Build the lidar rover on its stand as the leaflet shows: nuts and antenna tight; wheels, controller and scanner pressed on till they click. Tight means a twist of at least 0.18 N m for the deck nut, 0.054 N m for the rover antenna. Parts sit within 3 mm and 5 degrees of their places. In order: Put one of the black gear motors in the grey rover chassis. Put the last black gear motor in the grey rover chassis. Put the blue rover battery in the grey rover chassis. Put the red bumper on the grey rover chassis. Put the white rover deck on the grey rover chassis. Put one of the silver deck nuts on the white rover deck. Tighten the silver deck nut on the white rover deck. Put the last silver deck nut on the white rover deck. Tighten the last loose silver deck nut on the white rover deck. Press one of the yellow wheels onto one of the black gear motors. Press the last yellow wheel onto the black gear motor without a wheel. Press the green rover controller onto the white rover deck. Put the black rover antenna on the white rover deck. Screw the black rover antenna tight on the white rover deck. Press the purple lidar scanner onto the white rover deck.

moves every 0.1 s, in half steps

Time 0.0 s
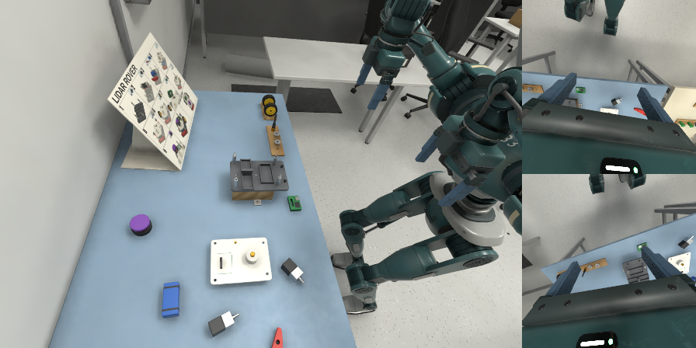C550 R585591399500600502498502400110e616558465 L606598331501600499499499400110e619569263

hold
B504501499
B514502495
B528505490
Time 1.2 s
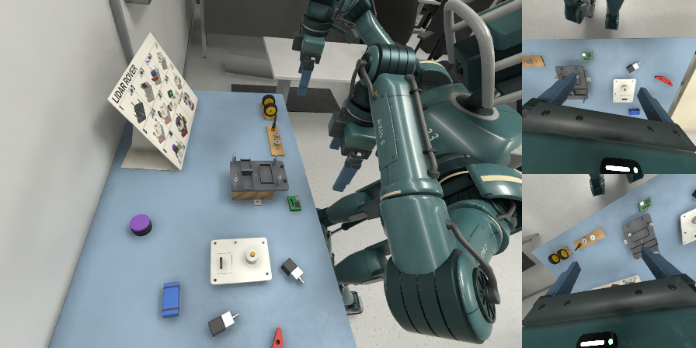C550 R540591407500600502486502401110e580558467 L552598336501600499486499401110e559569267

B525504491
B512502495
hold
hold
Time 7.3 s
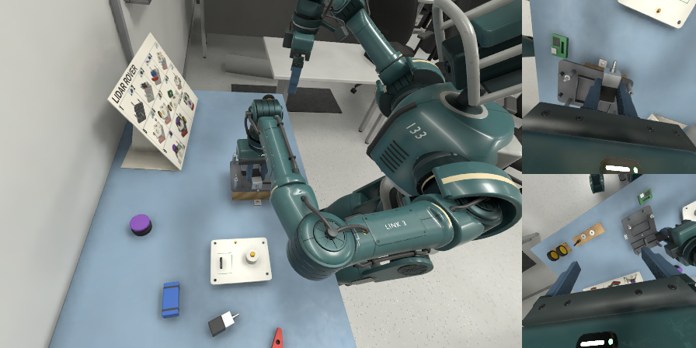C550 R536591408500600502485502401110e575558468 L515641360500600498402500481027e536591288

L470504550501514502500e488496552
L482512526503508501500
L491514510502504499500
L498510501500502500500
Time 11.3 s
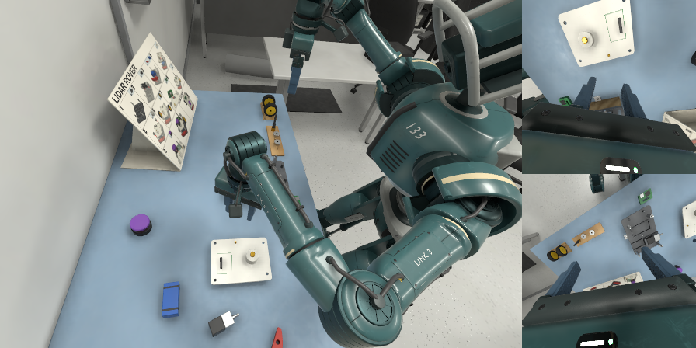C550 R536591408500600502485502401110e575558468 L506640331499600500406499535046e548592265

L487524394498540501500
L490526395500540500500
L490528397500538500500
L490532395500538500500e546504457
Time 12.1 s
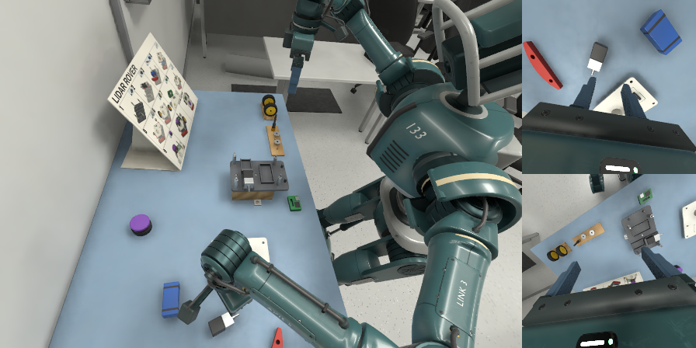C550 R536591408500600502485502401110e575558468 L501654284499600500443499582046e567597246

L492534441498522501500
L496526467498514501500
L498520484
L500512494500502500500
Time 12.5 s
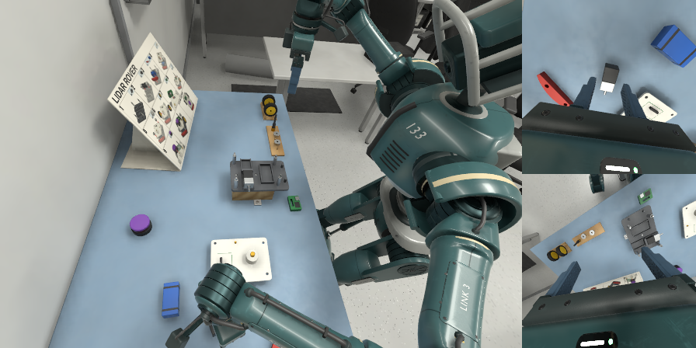C550 R536591408500600502485502401110e575558468 L500660276499600500452499588046e569598245

hold
L500500500
hold
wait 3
L501522504
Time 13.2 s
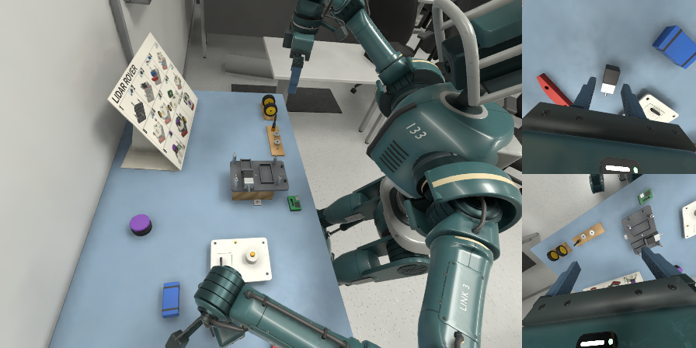C550 R536591408500600502485502401110e575558468 L500660275499600500453499588046e569598245

L502540506500502500500
L502540506
L501526502
L500512500
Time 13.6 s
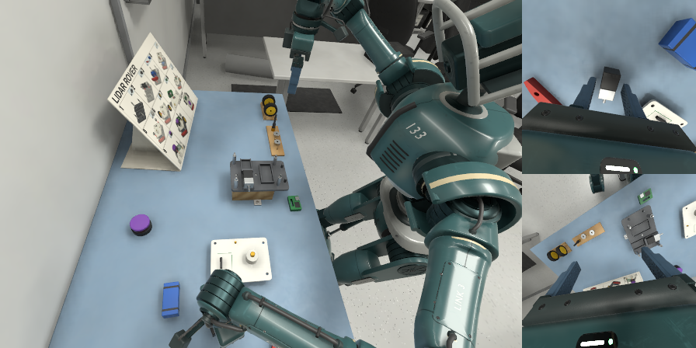C550 R536591408500600502485502401110e575558468 L501668276499600500453500588046e569600246

hold
hold
L500500500500500500460
L500500500500500500460
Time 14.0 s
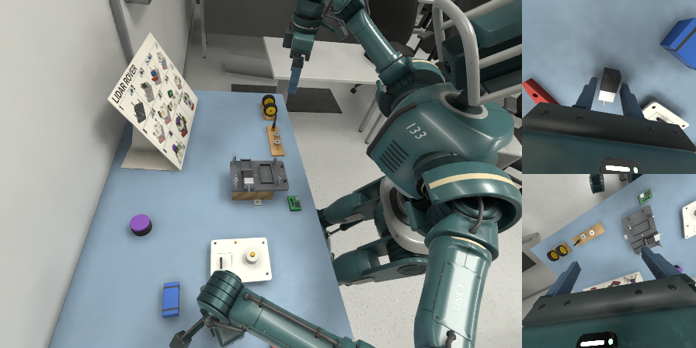C550 R536591408500600502485502401110e575558468 L501668276499600500453500588037e569600246

L500500500500500500460
L500500500500500500467
hold
hold
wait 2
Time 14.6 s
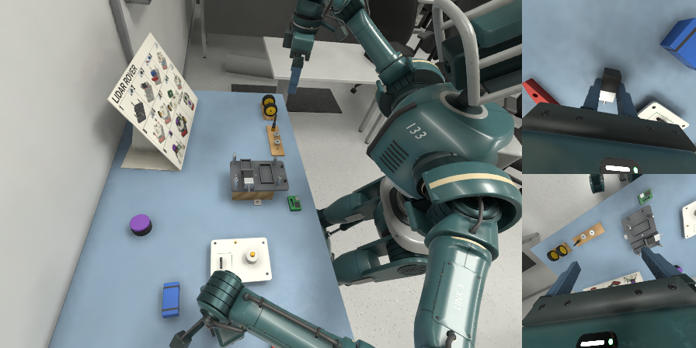C550 R536591408500600502485502401110e575558468 L501668276499600500453500588027e569600246

L501480508500498500500
L505456519500494500500
L514440548500486500500e494480502
L522438573500476500500e488478507
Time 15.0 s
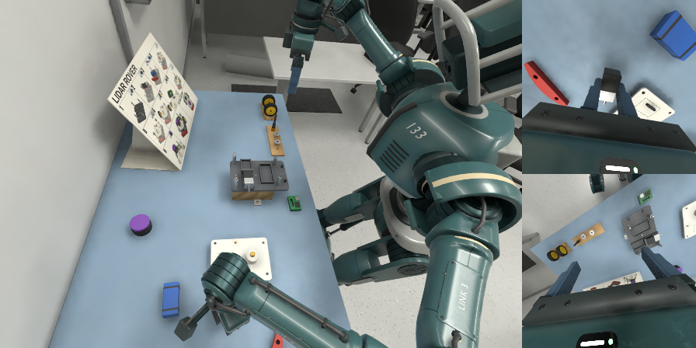C550 R536591407500600502485502401110e575558468 L503659283499600500447499585027e569598246

L524442591500472500500
L522450597500470500500
L522456601500468500500
L522460603502466499500
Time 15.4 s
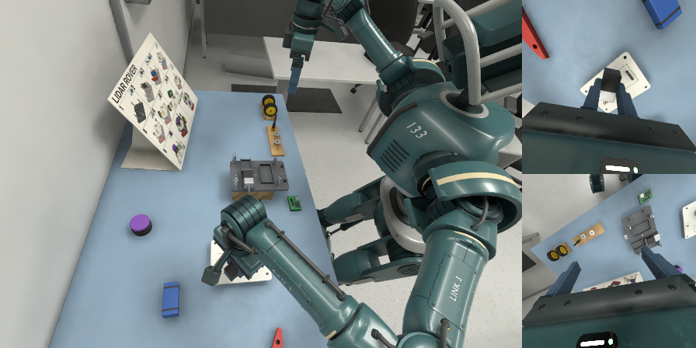C550 R536591408500600502485502401110e575557468 L507649304498600499429499570027e563596250

L523464605502466499500e451486540
L519466606500466500500e450482549
L517470607500466500500
L513474606500466500500
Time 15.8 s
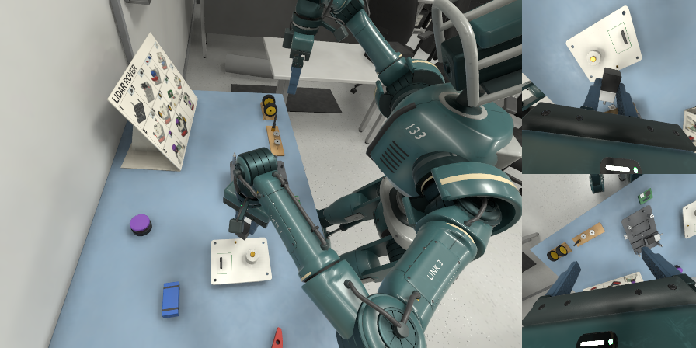C550 R536591408500600502484502401110e575558468 L511642326498600499414499551027e552593260

L511476607502464499500
L509482606502464499500
L504486606500464500500e454486582
L500486605500464500500e459484589
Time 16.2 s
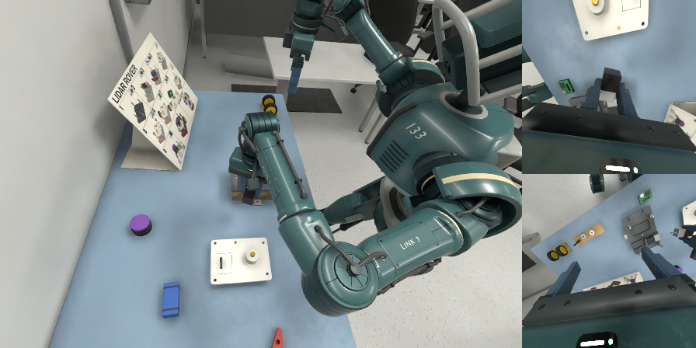C550 R536591408500600502485502401110e575558468 L512639346499600499405500530027e541591276

L497488608500464500500e464486595
L495494609502466499500e471490597
L492500612503466501500
L490508609501466502500
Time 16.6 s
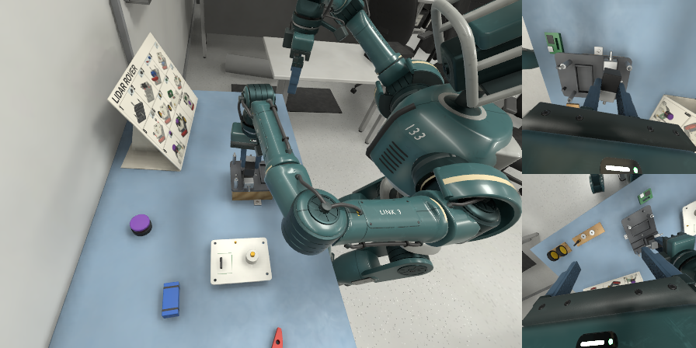C550 R536591408500600502485502401110e575558468 L511637369500600499400500504027e534588297

L489520590501472502500
L491528561501482502500
L494528528500490500500
L495524510
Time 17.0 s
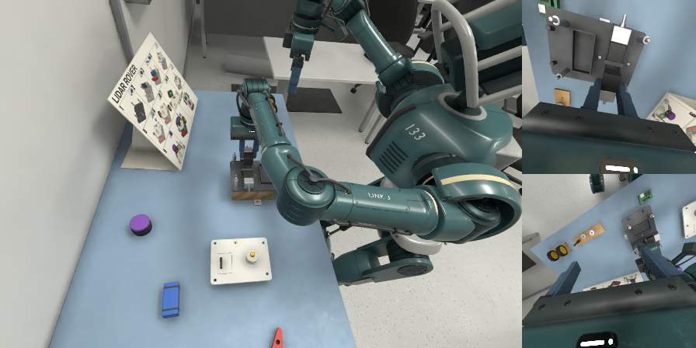C550 R536591408500600502485502401110e575558468 L509643383500600498401500489027e533591311

L496514501
L500504500
hold
hold
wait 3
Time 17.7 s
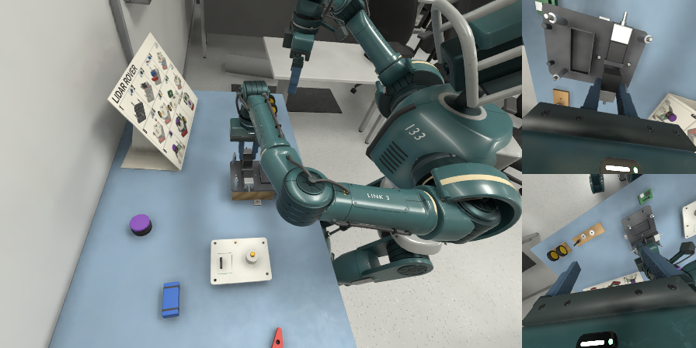C550 R536591408500600502485502401110e575558468 L509644383500600498401499489027e533592312

L499512498
L500526496503500501500
L500530496
L499524498
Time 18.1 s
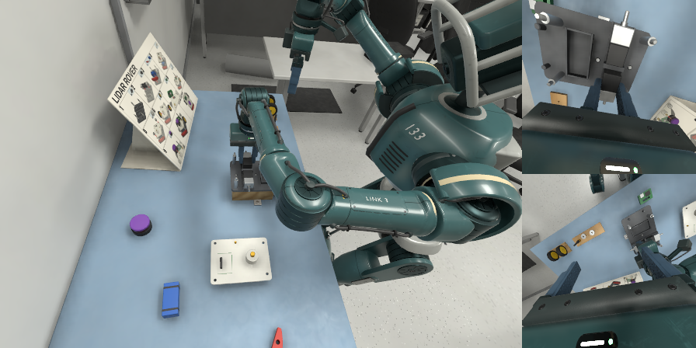C550 R536591408500600502485502401110e575558468 L509648382499600500401499489027e533594310

L500518500
L500516500
hold
L499502498
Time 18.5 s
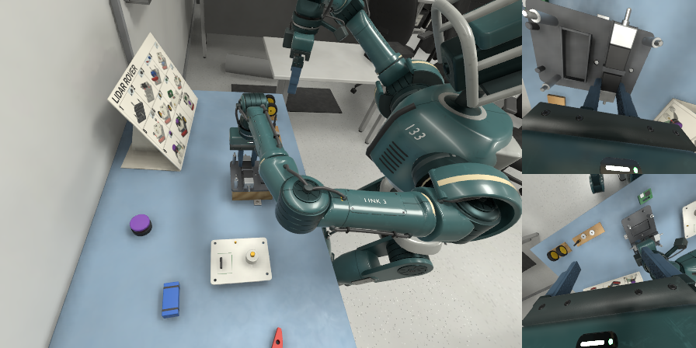C550 R536591408500600502485502401110e575558468 L509651382499600500401499489027e533596310

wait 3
L500502500500500500514
L500502500500500500510
hold
L500500500
hold
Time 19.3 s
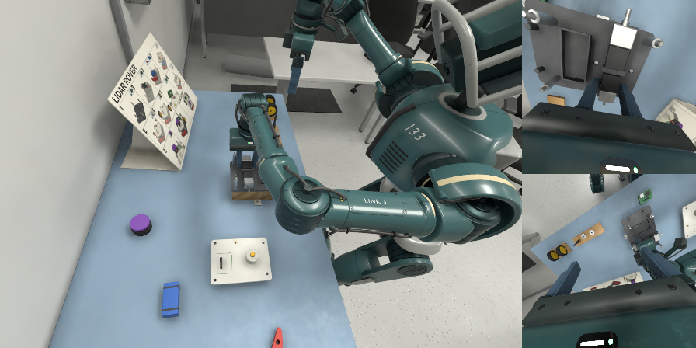C550 R536591408500600502485502401110e575558468 L509651382499600500401499489037e533596310

hold
R502506512500522500500 L500478500
R505514524500544500460 L500456500e500470500
R508520531500560500460 L501444502
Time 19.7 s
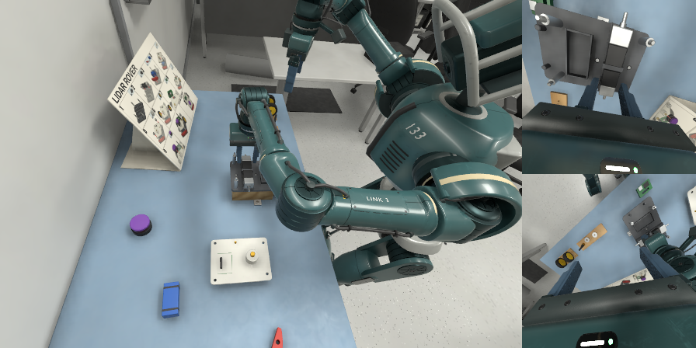C550 R536592410500600502469502405105e576558470 L508647382499600500401499489037e533593310

R509524535500570500460 L497448497
R508526538500574500460 L486456475
R506522538500572500460e530502527 L475466447499500498515
R504520533500564500462e528500522 L467480420
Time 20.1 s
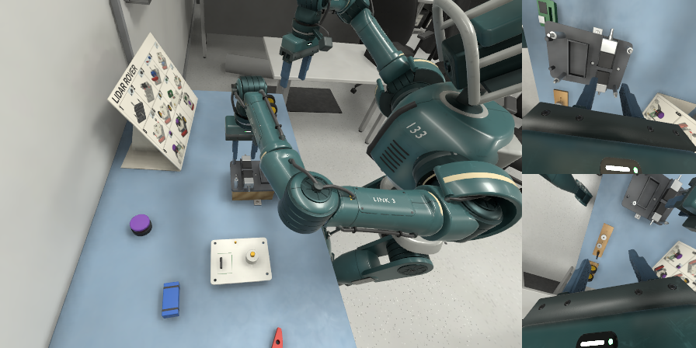C550 R538598419501600501422502437064e582559476 L505637375500600500401500489045e533589306

R504518526500554500500 L461494404500498500500
R503512520500536500500 L457504399
R502506512500522500500 L457508399498498501500e516502430
R500504506500510500500 L459512398e516502436
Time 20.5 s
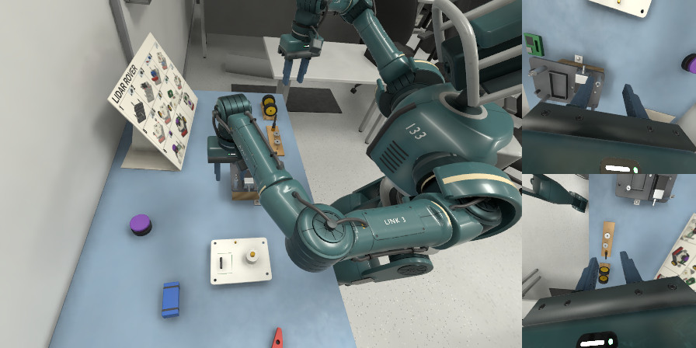C550 R538600422501600501409502458040e585560479 L496638354499600499401499487052e536589291

L459514398500498500500e521506436
R500500500 L460520402500498500500e520508445
L460522402
L459522404500498500500
